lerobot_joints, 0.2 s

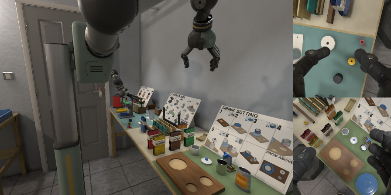R joints 110 103 -77 120 -83 29 162, 415 -423 1321, 45 45 -77, 71 -71 0, 79, tips 0 -49 145, 23 47 146, 0 47 147, -23 48 147. L joints 26 94 -68 136 -25 -14 117, 344 280 1008, 32 -40 -86, -95 -11 -30, 36, tips 0 28 145, 23 -102 129, 0 -26 147, -23 -100 132. Torso joints 906. Base. Camera -33 -860 1296, 42 89 -19, 90 -43 -1
{"right_j1.pos": 110.5, "right_j2.pos": 102.7, "right_j3.pos": -76.9, "right_j4.pos": 119.9, "right_j5.pos": -83.0, "right_j6.pos": 29.1, "right_j7.pos": 162.4, "right_grip.pos": 63, "right_thumb_x.pos": 0.0, "right_thumb_y.pos": -49.2, "right_thumb_z.pos": 144.9, "right_index_x.pos": 23.0, "right_index_y.pos": 47.5, "right_index_z.pos": 146.5, "right_middle_x.pos": 0.0, "right_middle_y.pos": 47.4, "right_middle_z.pos": 146.5, "right_ring_x.pos": -23.0, "right_ring_y.pos": 47.6, "right_ring_z.pos": 146.6, "left_j1.pos": 26.3, "left_j2.pos": 94.4, "left_j3.pos": -67.6, "left_j4.pos": 136.1, "left_j5.pos": -25.5, "left_j6.pos": -13.6, "left_j7.pos": 117.0, "left_grip.pos": 29, "left_thumb_x.pos": 0.0, "left_thumb_y.pos": 27.8, "left_thumb_z.pos": 145.0, "left_index_x.pos": 23.0, "left_index_y.pos": -102.3, "left_index_z.pos": 129.4, "left_middle_x.pos": 0.0, "left_middle_y.pos": -25.9, "left_middle_z.pos": 146.6, "left_ring_x.pos": -23.0, "left_ring_y.pos": -99.9, "left_ring_z.pos": 131.6, "t1.pos": 905.9, "forward.pos": 0.0, "left.pos": 0.0, "turn_left.pos": 0.0}

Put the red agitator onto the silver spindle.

{"right_j1.pos": 110.5, "right_j2.pos": 102.7, "right_j3.pos": -76.9, "right_j4.pos": 119.8, "right_j5.pos": -82.9, "right_j6.pos": 29.1, "right_j7.pos": 162.4, "right_grip.pos": 63, "right_thumb_x.pos": 0.0, "right_thumb_y.pos": -49.0, "right_thumb_z.pos": 144.8, "right_index_x.pos": 23.0, "right_index_y.pos": 47.4, "right_index_z.pos": 146.5, "right_middle_x.pos": 0.0, "right_middle_y.pos": 47.4, "right_middle_z.pos": 146.5, "right_ring_x.pos": -23.0, "right_ring_y.pos": 47.5, "right_ring_z.pos": 146.6, "left_j1.pos": 25.7, "left_j2.pos": 92.9, "left_j3.pos": -68.0, "left_j4.pos": 135.9, "left_j5.pos": -26.0, "left_j6.pos": -14.7, "left_j7.pos": 126.0, "left_grip.pos": 29, "left_thumb_x.pos": 0.0, "left_thumb_y.pos": 27.6, "left_thumb_z.pos": 145.0, "left_index_x.pos": 23.0, "left_index_y.pos": -102.8, "left_index_z.pos": 129.1, "left_middle_x.pos": 0.0, "left_middle_y.pos": -25.9, "left_middle_z.pos": 146.5, "left_ring_x.pos": -23.0, "left_ring_y.pos": -102.6, "left_ring_z.pos": 128.9, "t1.pos": 906.0, "forward.pos": -0.1, "left.pos": 0.0, "turn_left.pos": 0.0}
